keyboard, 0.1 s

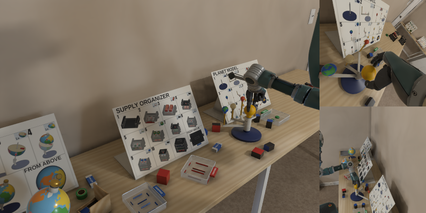R 435 544 1106, 0 100 0, 51 0 86, 58, tips 15 10 124, 23 84 125, 6 83 125, -10 40 66, -22 39 60. Base. Camera 709, -1 44 90, 100 2 0

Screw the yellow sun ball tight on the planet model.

> q11
